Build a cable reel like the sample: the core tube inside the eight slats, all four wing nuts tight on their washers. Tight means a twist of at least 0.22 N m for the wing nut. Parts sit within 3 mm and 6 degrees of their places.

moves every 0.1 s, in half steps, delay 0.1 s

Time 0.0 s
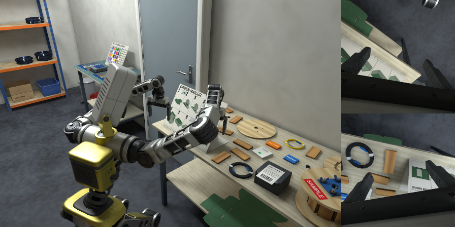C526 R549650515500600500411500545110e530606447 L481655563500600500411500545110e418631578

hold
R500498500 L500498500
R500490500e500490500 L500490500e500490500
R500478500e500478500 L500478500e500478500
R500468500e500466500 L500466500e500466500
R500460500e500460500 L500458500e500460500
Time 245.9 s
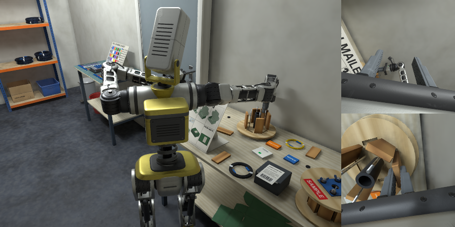C526 R647668601498600502579501561011e615607536 L531604600579500561526409467062e418584566

R500508500
R501508498
R501506498
R500504500
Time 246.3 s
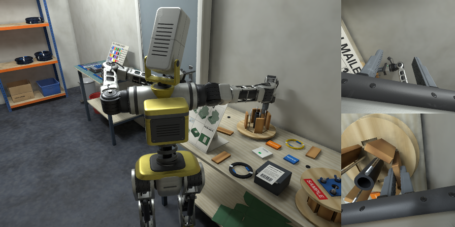C526 R647670600498600502579501561011e615607535 L531604600579500561526409467062e418584566

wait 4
R500502500
hold
R500500500
hold
hold
R500500500500500500517
hold
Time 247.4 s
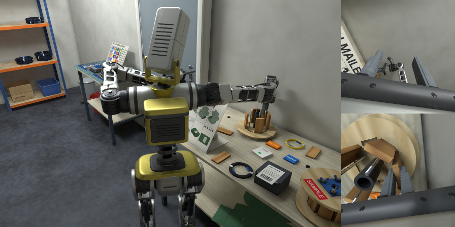C526 R647670600498600502579501561011e615607535 L531604600579500561526409467062e418584566

hold
hold
hold
hold
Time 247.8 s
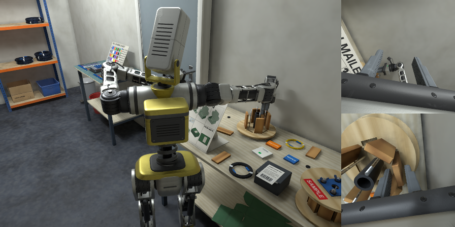C526 R647670600498600502579501561028e615607535 L531604600579500561526409467062e418584566

hold
hold
R500494500
R500486500
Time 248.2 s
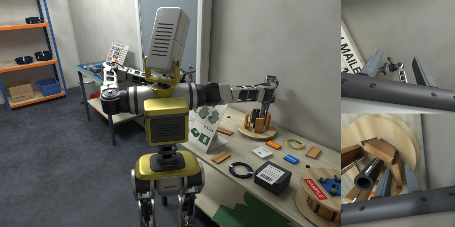C526 R647670600498600502579501561028e615607535 L531604600579500561526409467062e418584566

R500472500
R500458500
R499448497
R500448496498498499504
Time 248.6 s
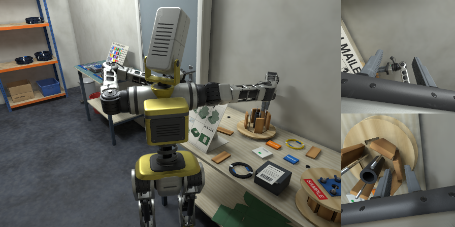C526 R647663600498600502579500561028e615605535 L531604600579500561526409467062e418584566

R504456491498492499500
R506466487501486498500
R510480478499480497500
R508492472499474497500 L501500498
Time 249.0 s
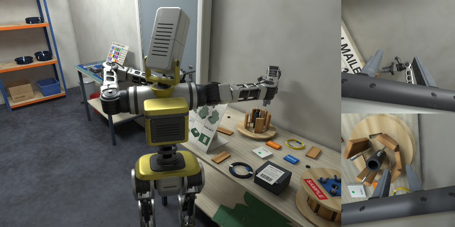C526 R647654598499600502575499566032e616602533 L531604600579500561526409467062e418584566

R509498468499470497500
R508500465499470494504
R508500465499470494500
R507500467499470497500
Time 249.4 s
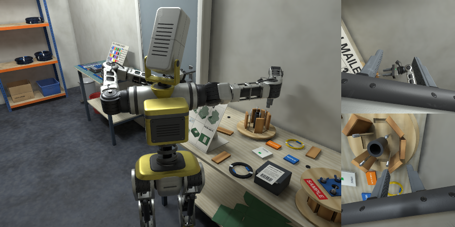C526 R649653591502600501559498581036e618598525 L531604600579500561526409467062e418584566

R509500468499468497500
R510500466500468496504
R510500466500470496500
R510500466499470494500
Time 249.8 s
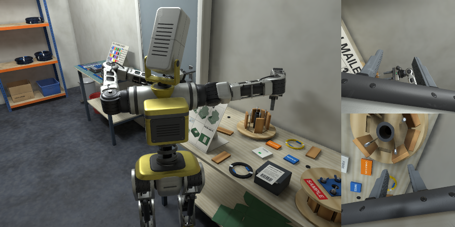C526 R651653584505600502538496592040e619591518 L531604600579500561526409467062e418584566

R510502466498470496500
R509500468499470497505
R509498468500468496500e499484468
R509498468500468496500
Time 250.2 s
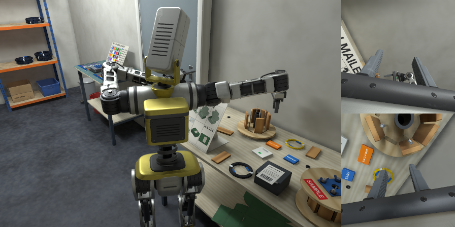C526 R653653577507600503516496599045e619585512 L531604600579500561526409467062e418584566

R510500466500470496500
R512500467498470496504
R509500468498470496500
R507500467500470496500
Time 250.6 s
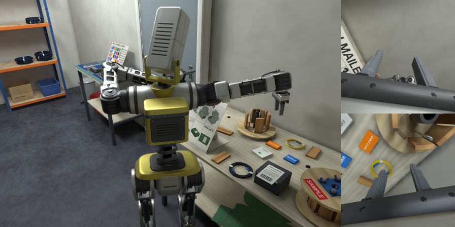C526 R655653570510599504493496600049e618582505 L531604600579500561526409467062e418584566

R509500468500468496500
R509500468499468494504
R509502468499470494500
R507502467499470497500
